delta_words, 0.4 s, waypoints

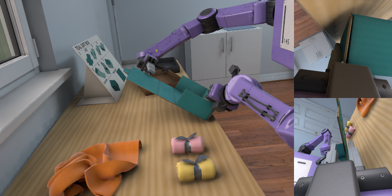R -18 253 921, 7 9 -99, -56 83 4, 26. L 187 348 816, -28 48 84, -81 -58 6, 14. Base. Camera 1172, -4 35 93, 99 11 0

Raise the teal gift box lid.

R right 1 near 1 tipaway 0 close 17 L right 0 tipaway 0 close 14
